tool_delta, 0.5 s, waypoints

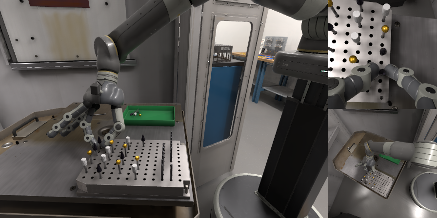R -188 293 421, -8 86 -49, -100 -8 3, 7, tips 0 -17 176, 30 124 157, 0 13 179, -30 124 157. Base. Camera 359, 0 41 91, 100 0 0

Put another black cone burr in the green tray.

R512503478500499500493t500511497i500490508m500485494r500488509 B500500500
